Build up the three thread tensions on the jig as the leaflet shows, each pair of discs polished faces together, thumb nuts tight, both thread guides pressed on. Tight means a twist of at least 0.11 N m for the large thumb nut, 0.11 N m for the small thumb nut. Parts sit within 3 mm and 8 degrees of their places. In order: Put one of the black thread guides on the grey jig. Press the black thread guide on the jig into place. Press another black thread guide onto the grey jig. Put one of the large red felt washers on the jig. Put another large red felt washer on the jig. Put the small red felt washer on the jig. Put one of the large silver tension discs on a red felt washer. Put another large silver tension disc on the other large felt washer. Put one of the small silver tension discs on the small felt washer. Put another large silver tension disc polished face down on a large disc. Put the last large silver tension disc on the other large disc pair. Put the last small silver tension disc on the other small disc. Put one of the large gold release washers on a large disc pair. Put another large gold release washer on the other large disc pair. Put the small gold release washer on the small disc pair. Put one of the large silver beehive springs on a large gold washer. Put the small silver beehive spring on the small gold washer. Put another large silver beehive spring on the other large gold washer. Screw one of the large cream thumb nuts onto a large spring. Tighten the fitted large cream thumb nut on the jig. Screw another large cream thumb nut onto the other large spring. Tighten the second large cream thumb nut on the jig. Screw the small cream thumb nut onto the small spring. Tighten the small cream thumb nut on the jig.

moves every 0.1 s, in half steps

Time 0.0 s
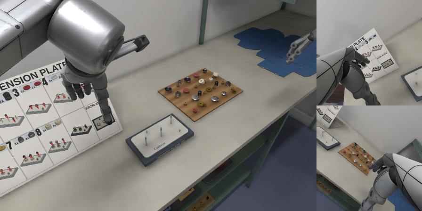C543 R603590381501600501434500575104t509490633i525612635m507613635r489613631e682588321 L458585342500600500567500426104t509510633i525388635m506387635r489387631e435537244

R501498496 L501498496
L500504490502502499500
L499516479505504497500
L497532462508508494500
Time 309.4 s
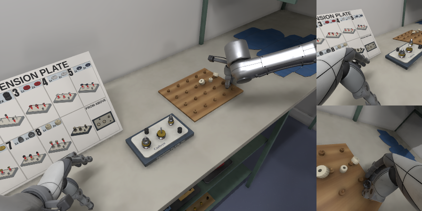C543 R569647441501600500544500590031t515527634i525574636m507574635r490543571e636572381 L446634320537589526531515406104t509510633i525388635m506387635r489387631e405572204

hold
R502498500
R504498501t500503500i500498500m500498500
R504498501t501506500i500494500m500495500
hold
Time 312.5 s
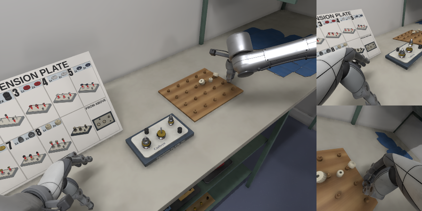C543 R569641442501600500544500590016t516534634i526566636m507566635r489545564e637567381 L446634320537589526531515406104t509510633i525388635m506387635r489387631e405572204

R500448498t500506498
R499434498t500506498
R496430493t500506498
R489436485t500507499
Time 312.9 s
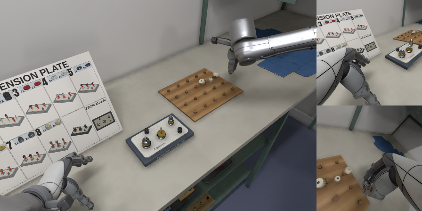C543 R569627441501600500544499590016t516534634i526566636m507566635r489545564e638562380 L446634320537589526531515406104t509510633i525388635m506387635r489387631e405572204

R481452477500490500500
R474472471498478500500
R466486463498472500500
R457494455500468500500
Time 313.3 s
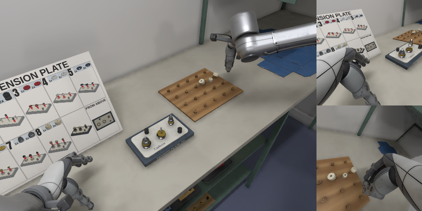C543 R562622435501600500530500595016t516534635i526566636m507566635r489545564e639560379 L446634320537589526531515406104t509510633i525388635m506387635r489387631e405572204

R452496452500466500500
R452498452500466500500
R452498452500468502500
R452500450500468502500e490502506
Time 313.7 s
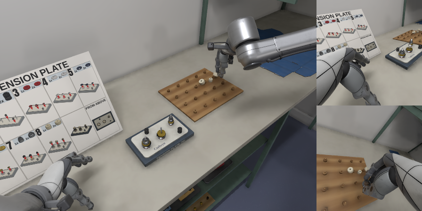C543 R552622425501600501506499600016t516534635i526566636m507566635r489545564e639560379 L446634320537589526531515406104t509510633i525388635m506387635r489387631e405572204

R454500450500466502500
R454498450500466500500
R454498450498466500500t500507498i498495498
R454498452498468501500
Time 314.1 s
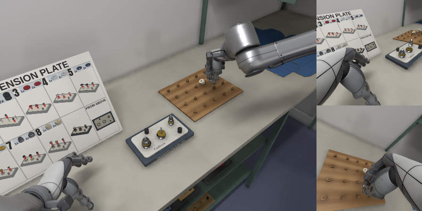C543 R542622415502600501482500598016t516534635i526566636m507566635r489545564e637561380 L446634320537589526531515406104t509510633i525388635m506387635r489387631e405572204

R452500452500468502500
R452500450500466500500
R452500450500466500500
R454500452500468502500
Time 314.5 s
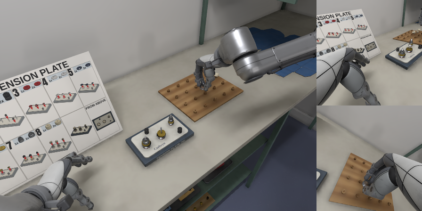C543 R532623405501600501459500591016t516534635i525566636m507566635r489545564e633564383 L446634320537589526531515406104t509510633i525388635m506387635r489387631e405572204

R453498454500468502500
R453496454498466500500
R453496454500466500500e472508516
R452498452500466502500
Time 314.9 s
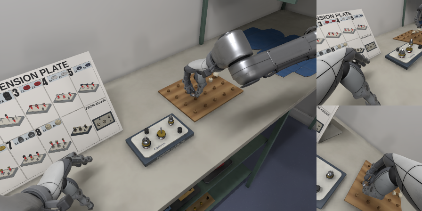C543 R522622396501600501439500579016t516534635i525566636m507566635r489545564e628567386 L446634320537589526531515406104t509510633i525388635m506387635r489387631e405572204

R455500448500468502500
R457502447500468500500
R454498450500468500500
R450498449498466501500
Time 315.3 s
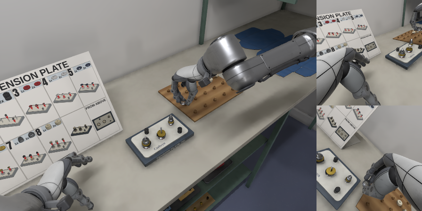C543 R513623387501600502424500565016t516534635i525566636m507566635r489545564e621570389 L446634320537589526531515406104t509510633i525388635m506387635r489387631e405571204

R452498450498466501500
R457498449500466500500
R455494448500466502500
R455496448500468502500e452506513
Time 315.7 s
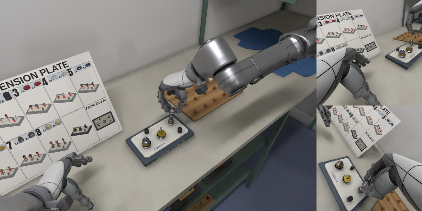C543 R502622375500600501409500542016t516534635i525566636m507566635r489545564e612573391 L445634320537589526531515406104t509510633i525388635m506387635r489387631e405571204

R463498458500468500500
R471502466500468500500
R473500473500478502500
R477508474498488501500t500506498
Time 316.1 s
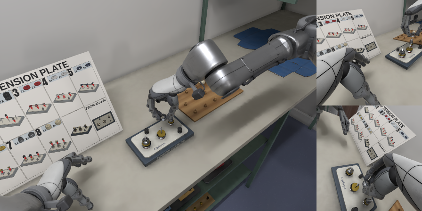C543 R495623368500600502403500524016t516534635i525566636m507566635r489545564e605574393 L445634320537589526531515406104t509510633i525388635m506387635r489387631e405572204

R486514482t500506498
R494520492t500507498
R500520498t500507499i500495499
R502514499t500507499
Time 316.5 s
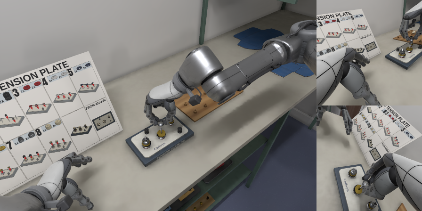C543 R494627367500600501403500523016t516534635i526566636m507566635r489545564e603577394 L445634320537589526531515406104t509510633i525388635m506387635r489387631e405572204

R502512499t500507499
R500510500t500507498
R500510500t500507498
R500508498t500507498
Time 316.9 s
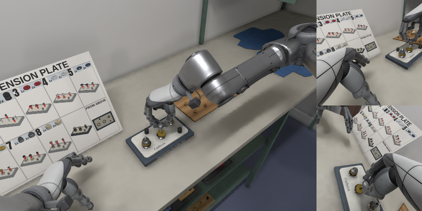C543 R493629367500600501403500523016t516534635i526566636m507566635r489545564e602579393 L445634320537589526531515406104t509510633i525388635m506387635r489387631e405572204

R502504499t500507498
Rt500507498
Rt500507498
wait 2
R502500500
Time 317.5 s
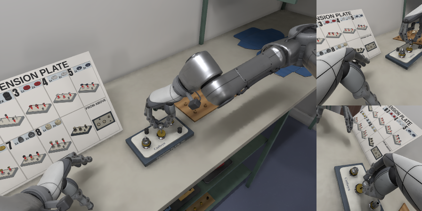C543 R494630367500600501403500523016t516534634i526566636m507566635r489545564e603580393 L445634320537589526531515406104t509510633i525388635m506387635r489387631e405572204

R504502501
R504506499
R502508499
R500508498
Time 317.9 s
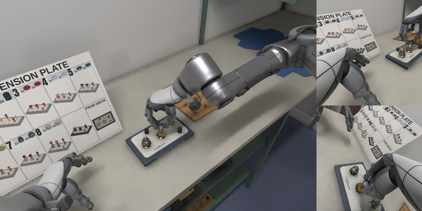C543 R494631367500600501403500523016t516534634i526566636m507566635r489545564e603581393 L445634320537589526531515406104t509510633i525388635m506387635r489387631e405572204

R500508498
R502508499
R504506499
R504504499
